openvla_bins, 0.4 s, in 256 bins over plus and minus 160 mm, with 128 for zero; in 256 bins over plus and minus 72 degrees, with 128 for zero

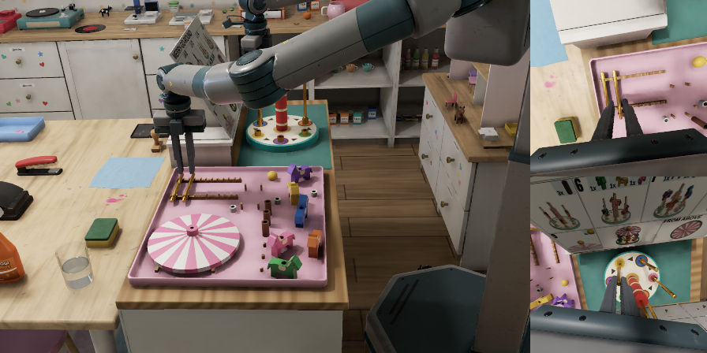R -20 -279 1691, 5 86 50, 33 -49 81, 9. L -215 -22 1498, 5 86 51, 100 -1 -8, 20. Base. Camera 1570, -5 -86 -50

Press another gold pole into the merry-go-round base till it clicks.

121 137 139 128 128 128 0 128 157 141 128 129 128 36 128 128 128
